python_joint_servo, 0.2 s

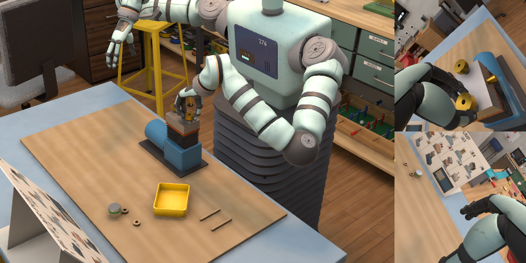R joints 65 72 -24 125 112 -109 78, 459 -209 1102, 0 0 -100, 94 34 0, 81, tips 13 -10 103, 18 89 104, 3 90 105. L joints 61 42 -34 124 106 -102 40, 401 43 1003, 0 1 -100, -32 95 1, 21, tips 12 -23 104, 18 -58 106, 3 -57 105. Torso joints 230. Base. Camera 1161 1010 1767, -53 -65 -55, -78 63 1
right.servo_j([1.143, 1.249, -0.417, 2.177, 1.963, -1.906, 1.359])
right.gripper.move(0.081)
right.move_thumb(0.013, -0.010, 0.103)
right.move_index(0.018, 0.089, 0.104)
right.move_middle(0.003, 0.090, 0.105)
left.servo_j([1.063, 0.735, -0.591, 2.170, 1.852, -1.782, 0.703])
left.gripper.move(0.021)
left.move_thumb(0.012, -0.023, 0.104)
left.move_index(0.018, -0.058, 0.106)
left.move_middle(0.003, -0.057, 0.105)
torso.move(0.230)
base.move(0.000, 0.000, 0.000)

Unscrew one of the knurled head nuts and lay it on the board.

right.servo_j([1.140, 1.246, -0.419, 2.174, 1.958, -1.905, 1.356])
right.move_middle(0.003, 0.089, 0.105)
left.servo_j([1.152, 0.779, -0.732, 2.308, 1.625, -1.887, 1.384])
left.gripper.move(0.007)
left.move_thumb(0.014, -0.035, 0.101)
left.move_index(0.017, -0.048, 0.103)
left.move_middle(0.004, -0.054, 0.104)
